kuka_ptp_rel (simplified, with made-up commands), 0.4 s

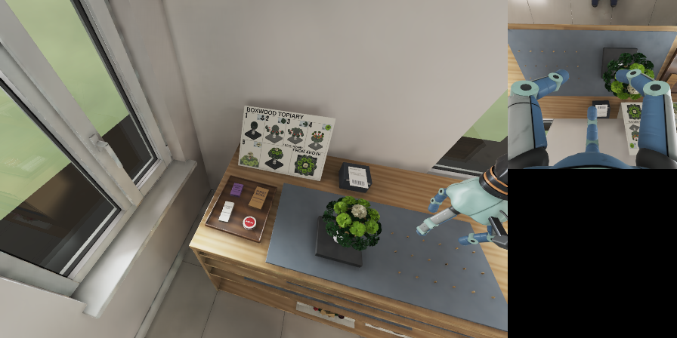R joints 20 3 116 2 57 -81, 369 -131 1128, 1 0 -100, 50 87 1, 79, tips 0 -48 147, 41 24 147, -41 24 147. Torso joints 320. Base. Head 15 48. Camera 44 230 1570, 65 17 -74, 26 -97 0

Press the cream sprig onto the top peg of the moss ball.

PTP_REL {A1 1.64, A2 -0.15, A3 0.18, A4 0.14, A5 0.03, A6 -1.71}
GRIP(79.6)
